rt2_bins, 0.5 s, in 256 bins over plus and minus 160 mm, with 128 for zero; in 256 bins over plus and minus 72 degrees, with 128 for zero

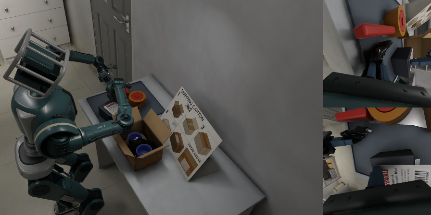R 401 206 95, -9 41 -91, 34 -84 -42, 0. L 447 367 32, 17 -77 -61, -34 -63 70, 8. Base. Camera 65 -1091 1327, 33 64 -70, 91 -41 5

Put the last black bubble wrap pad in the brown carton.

0 128 128 128 128 128 128 255 128 128 140 127 132 131 254 128 128 128
